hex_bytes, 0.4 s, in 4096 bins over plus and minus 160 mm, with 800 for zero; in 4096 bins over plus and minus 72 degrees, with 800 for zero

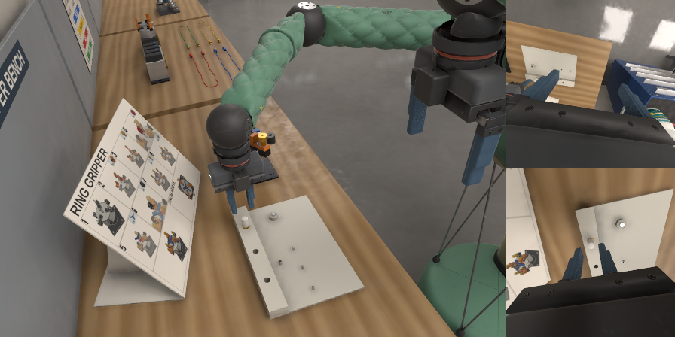R -85 594 646, 0 100 0, 95 0 32, 30. L 216 311 419, 0 100 0, 24 0 -97, 110. Camera 686, -6 61 79, 99 10 0

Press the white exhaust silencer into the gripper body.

7E580385B800800800BB38058067FE800800800000
